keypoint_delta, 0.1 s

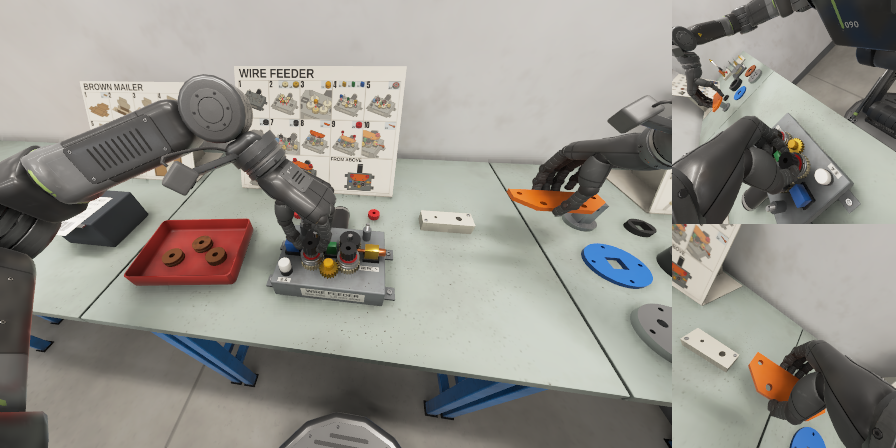R 382 275 327, -9 100 1, 9 0 100, 47, tips 15 16 124, 21 78 125, 4 77 125, -13 77 122, -27 74 109. L -50 296 245, -1 100 0, -95 -1 32, 11, tips 20 -28 124, 16 -63 126, 7 -45 62, -10 -43 56, -22 -42 51. Base. Head 8 35. Camera 394, -2 71 70, 100 3 0

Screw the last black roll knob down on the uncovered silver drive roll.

R500500500502499515499499485t501521496i501489499m500493499r500497500l500500500 L500499502514500500488499495t497486496i502516495m500500500r500501500l501501501 B500500500
